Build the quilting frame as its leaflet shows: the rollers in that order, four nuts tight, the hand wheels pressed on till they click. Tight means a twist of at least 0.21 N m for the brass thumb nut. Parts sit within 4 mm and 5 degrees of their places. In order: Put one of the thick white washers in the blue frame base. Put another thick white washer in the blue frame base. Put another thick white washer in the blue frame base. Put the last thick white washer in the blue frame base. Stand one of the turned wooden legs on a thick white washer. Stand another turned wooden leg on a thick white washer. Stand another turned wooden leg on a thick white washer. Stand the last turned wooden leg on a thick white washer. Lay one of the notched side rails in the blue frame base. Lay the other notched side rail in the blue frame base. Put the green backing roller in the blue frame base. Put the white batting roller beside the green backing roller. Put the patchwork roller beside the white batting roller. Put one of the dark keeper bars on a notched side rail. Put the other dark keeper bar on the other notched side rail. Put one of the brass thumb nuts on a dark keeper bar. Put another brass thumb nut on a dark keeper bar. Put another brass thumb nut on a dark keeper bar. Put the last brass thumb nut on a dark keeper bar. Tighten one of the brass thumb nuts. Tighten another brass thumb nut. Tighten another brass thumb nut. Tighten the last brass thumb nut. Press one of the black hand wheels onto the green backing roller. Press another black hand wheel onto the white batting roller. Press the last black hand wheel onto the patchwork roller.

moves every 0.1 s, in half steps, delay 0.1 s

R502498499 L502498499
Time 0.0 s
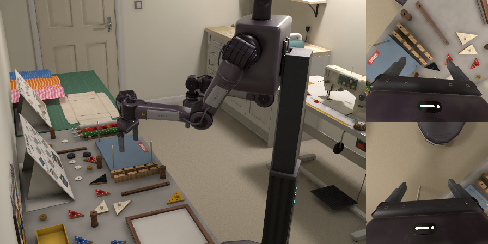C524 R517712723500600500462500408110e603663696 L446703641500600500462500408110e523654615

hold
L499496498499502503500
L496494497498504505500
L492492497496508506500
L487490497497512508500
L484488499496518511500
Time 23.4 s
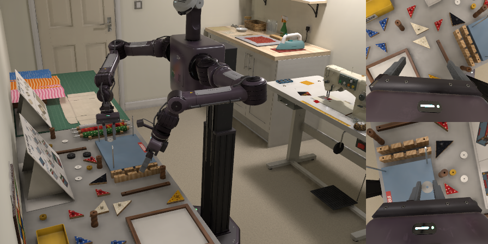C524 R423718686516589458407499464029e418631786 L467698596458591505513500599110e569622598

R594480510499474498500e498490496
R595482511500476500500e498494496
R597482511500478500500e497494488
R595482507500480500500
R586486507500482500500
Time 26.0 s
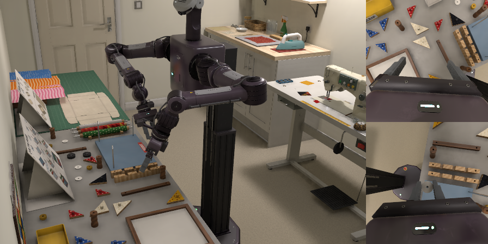C524 R468714682527589464421500438029e416633771 L467698596458591505513500599110e569622598

R499506503
R499504503
R501502502
hold
hold
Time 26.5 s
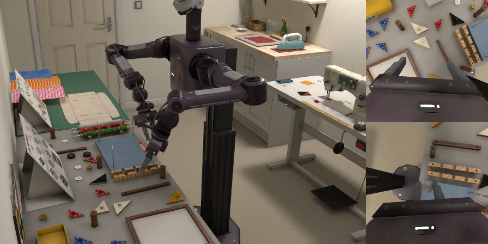C524 R468715682527589464421500439029e416634771 L467698596458591505513500599110e569622598

R502512504
R502528504
R502550504
R501566502
R500572504
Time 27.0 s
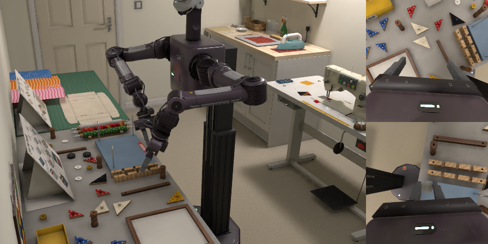C524 R468726682528589464421500438029e417640770 L467698595458591505513500599110e569622598

R500570504
R501564502e508530489
R500556500e507524488
R501538502
R501520502500500500517
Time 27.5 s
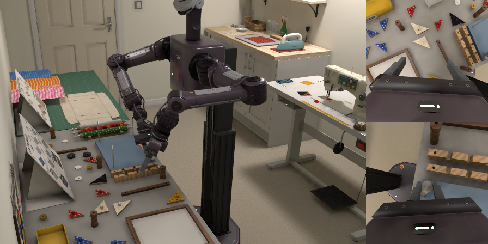C524 R468743682528589464421500438029e419648768 L467698596458591505513500599110e569622598

hold
hold
hold
hold
R501500502
hold
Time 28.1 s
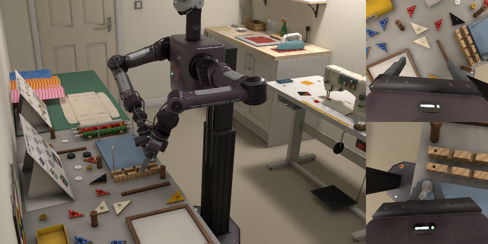C524 R468744682528589465421500438041e419649768 L467698596458591505513500599110e569622598

hold
hold
hold
R498486505
R495470509
R492448511
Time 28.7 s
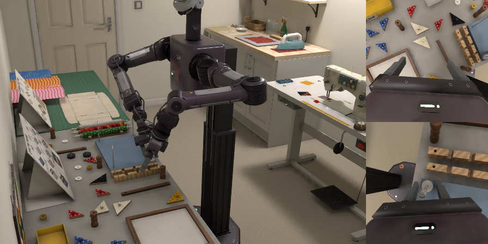C524 R467741683528589465421500438046e418647769 L467698595458591505513500599110e569622598

R494426514500502500500
R495412512500506500500
R492408506500508500500
R483406502500508500500
R470410497500510500500
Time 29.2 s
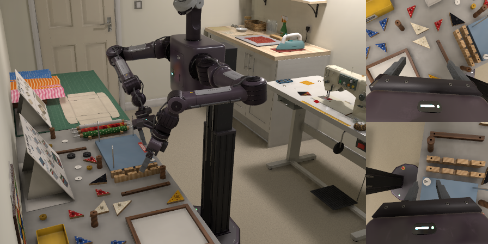C524 R464717684525589463418499443046e416634775 L467698596458591505513500599110e569622598

R445428493500512500500
R423448489500512500500
R407466488499512498500e498470514
R403482488499514498500
R400490487500514500500
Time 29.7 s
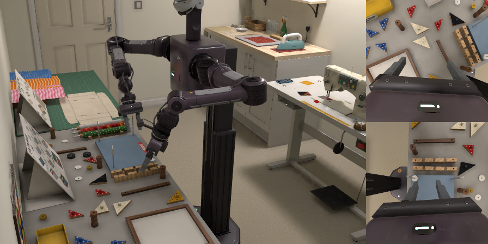C524 R442704681521589460411500454046e416625781 L467698596458591505513500599110e569622598

R403496488500514500500
R403500488500514500500
R402500486499516503500
R401500484499516503500
R398502483500514500500
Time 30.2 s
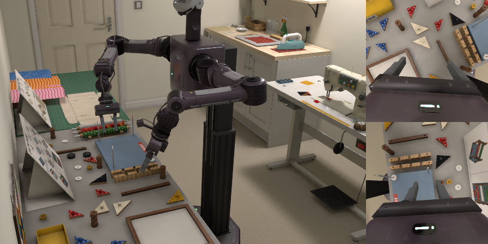C524 R414704676515589457406500467046e416625778 L467698596458591505513500599110e570622598

R401506484500514500500
R406514486498514501500
R412528488498514501500
R417542490501514502500
R430560490501512502500
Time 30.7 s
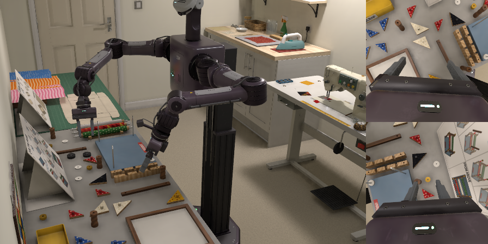C524 R387710672510589456402500479046e415628767 L467698596458591505513500599110e570622598

R446574491498510501500
R466582494499508503500
R482580500499508503500
R494562501
R499536503
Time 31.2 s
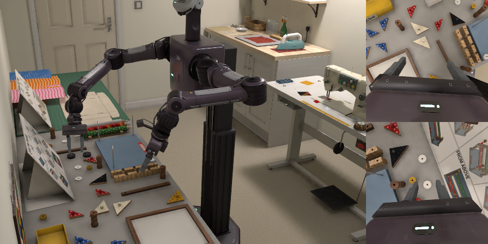C524 R378731670506589455401500486046e417639757 L467698595458591505513500599110e570622598

R502514504
R502504504
hold
hold
R504508503
R505518502
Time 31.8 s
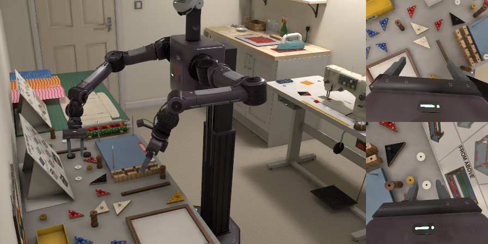C524 R378733670506589455401499487046e417640756 L467698595458591505513500599110e570622598

R506534499
R505546497502500499500
R505550497
R504542498
R504528503
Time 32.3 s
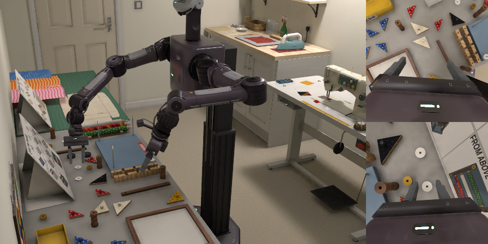C524 R379745669506589456401500486046e421647749 L467698595458591505513500599110e570622598

R503514505
hold
R502500504
R501498502498500501460
R504498503500500500460
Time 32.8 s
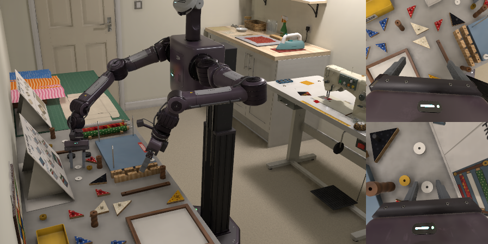C524 R379748669506589455401500486046e421648749 L467698596458591505513500599110e570622598

R502498504500500500460
R502498504500500500460
R504498503500500500471
hold
hold
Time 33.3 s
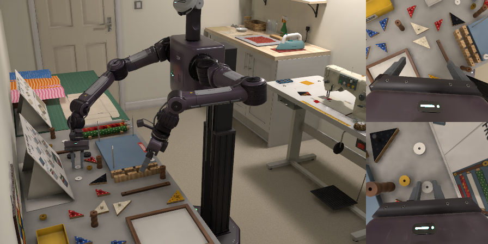C524 R379748669506589455401500486029e421648749 L467698595458591505513500599110e570622598

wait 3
R502486504
R500468504
R498438505
R503420512
R522426540499498498500
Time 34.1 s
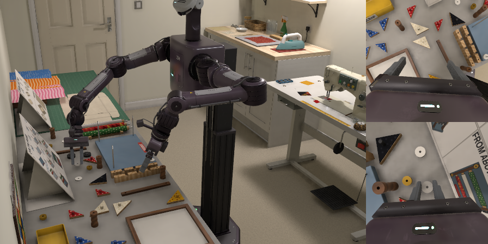C524 R379738669506589455401500487029e418641755 L467698595458591505513500599110e570622598

R542444568499494498500
R554458583500492500500
R557468585500492500500
R559474585499492498500
R557476585499490498500
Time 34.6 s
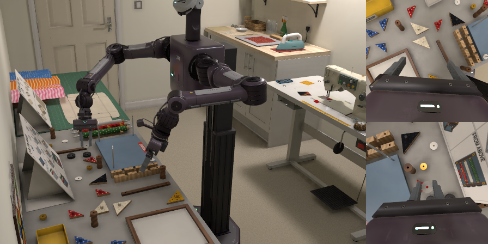C524 R391725688508589456402499481029e417633785 L467698596458591505513500599110e570622598

R556480586499490498500
R555482589501490497500e531478581
R556482591502490499500e536476578
R557482590500490500500
R557484590499490498500
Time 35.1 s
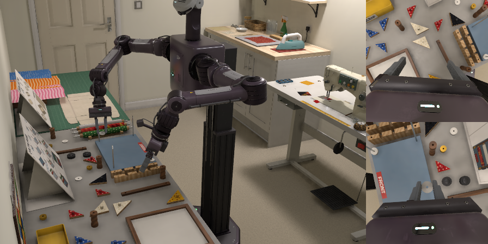C524 R406719712512589456404499473029e427628809 L467698596458591505513500599110e569621598

R557486590501490497500
R557484588502490499500
R556482586500490500500
R556482586499492498500 L501498502
R556482586499492498500
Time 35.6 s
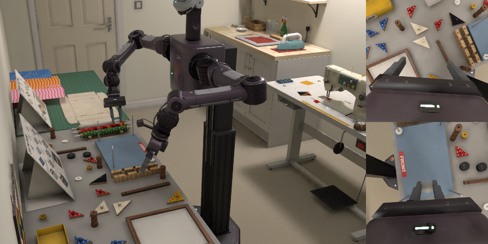C524 R422715737516589458407499464029e447626830 L467698596458591505513500599110e569621598

R552484579500494500500
R545486569502496499500
R532490551
R520494532
R511496519500498500500
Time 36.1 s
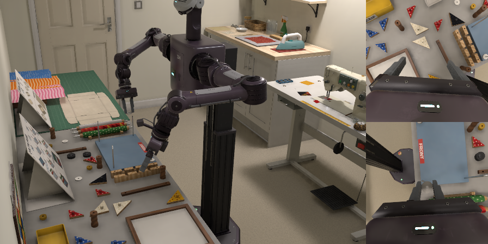C524 R434711755518589458408500461029e466625839 L467698596458591505513500599110e569622598

R508496512
hold
R504498503
hold
hold
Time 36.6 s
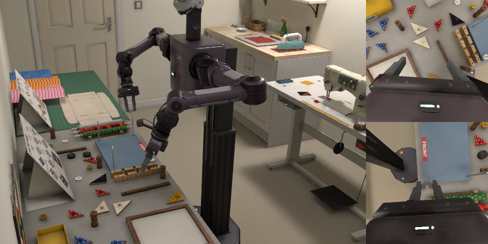C524 R435710757518589458408500460029e468625840 L467698596458591505513500599110e569622598

hold
hold
R500500500
hold
hold
R503500501
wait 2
R507502488
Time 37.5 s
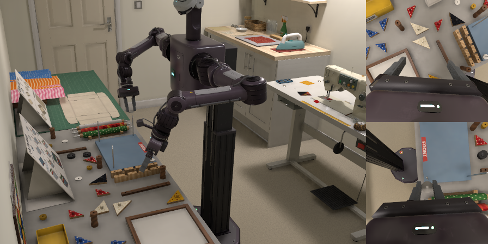C524 R435710757518589458408500460029e468625840 L467698596458591505513500599110e569622598

R512504474
R512506470
R511506472
R506506486
R503506496
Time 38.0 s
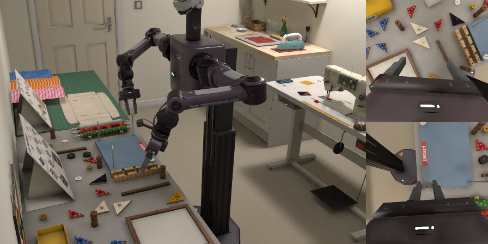C524 R437712750518589459409500460029e463626838 L467698596458591505513500599110e569622598

R501506502
R502508504
R501508502
R502506499
R502506499
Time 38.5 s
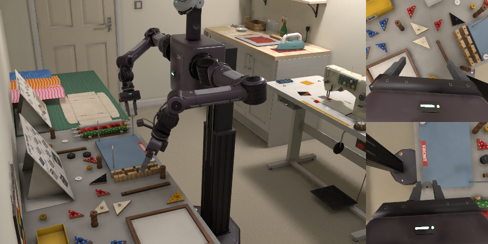C524 R437714750518589459408500460029e462626838 L467698596458591505513500599110e569622598

R500504500
R500502500
hold
hold
R502512499
R502530499
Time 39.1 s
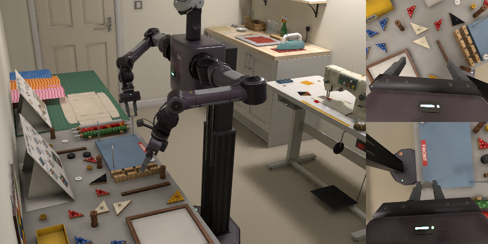C524 R437715750518589459408500460029e461626837 L467698596458591505513500599110e569622598

R500552500
R499570503
R498576501
R498574501
R500566500
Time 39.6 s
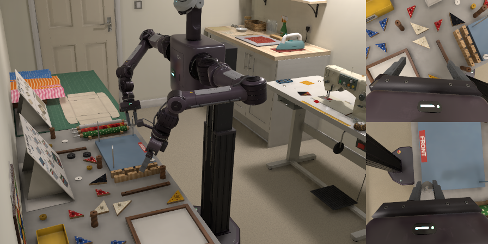C524 R437733750519589458409500460029e453629833 L467698596458591505513500599110e569622598

R502556499e464512477
R501538502
R501518502500500500517
hold
hold
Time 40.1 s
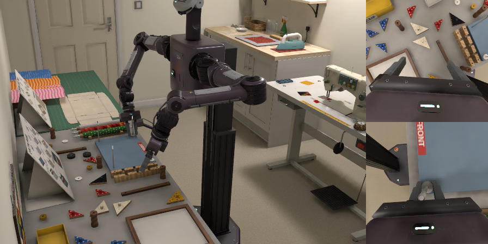C524 R437744750519589458409500460029e447631829 L467698596458591505513500599110e569621598

hold
hold
hold
hold
hold
R502488508
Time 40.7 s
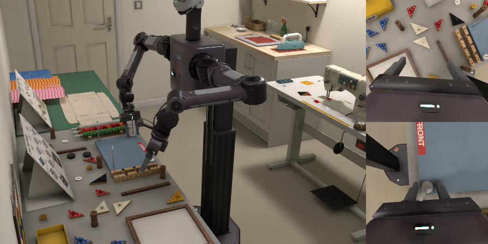C524 R437744750518589458409500460046e447631829 L467698596458591505513500599110e569621598

R500470513
R497442513501502502500
R495420513500504500500
R495406509500508500500
R493400504500512500500
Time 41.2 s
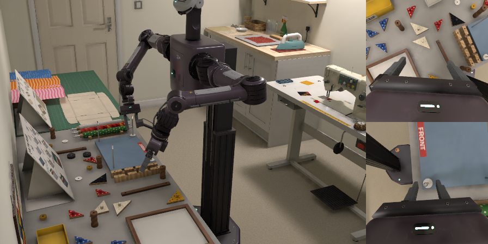C524 R436729753517589458407500462046e460626837 L467698596458591505513500599110e569621598

R479400499500514500500
R462408494500516500500
R437430489499516498500
R415456486499518498500
R404476485499520498500
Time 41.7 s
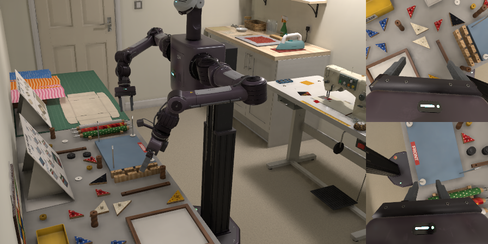C524 R424706752510589456403500476046e461625837 L467698596458591505513500599110e569622598

R398486483500522500500
R396492484500522500500
R396494484500522500500e439494463
R398496483501522502500e442490459
R401498484501522502500e445492456
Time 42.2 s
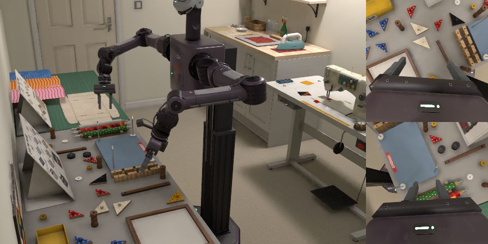C524 R395703747502589455400501497046e445624828 L467698596458591505513500599110e569621598

R404498485501522502500e448498454
R403500483501522502500e447496450
R403504483499522503500e451496446
R401510484499522503500
R404524485500520500500
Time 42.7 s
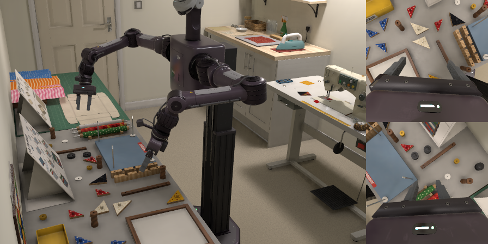C524 R367704742492589455402500518046e431623814 L467698596458591505513500599110e569622598

R411542486500518500500
R423564489501518502500
R441580493501516502500
R462588496499514503500
R481584498499512503500
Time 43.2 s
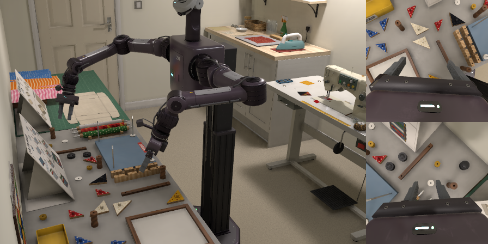C524 R345720738486589457406501534046e421632796 L467698596458591505513500599110e570622598

R494564501
R499542503501502502500
R501520502
hold
hold
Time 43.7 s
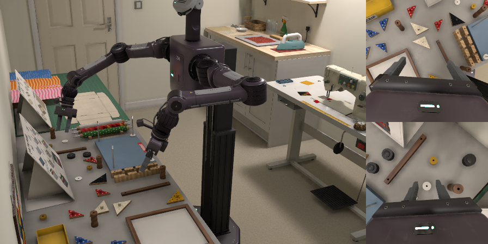C524 R343733738483589458407500538046e420638792 L467698596458591505513500599110e570622598

R504498503
R504500503
R504508503
R505518502
R507534501
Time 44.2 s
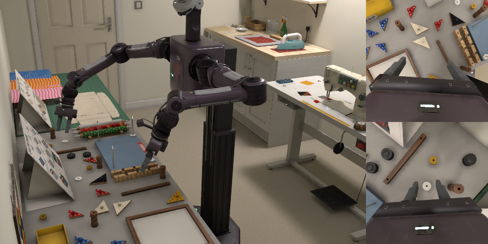C524 R343735738483589458407500538046e420639791 L467698596458591505513500599110e570622598

R507544501
R507546501
R505540502
R504528503
R500516504
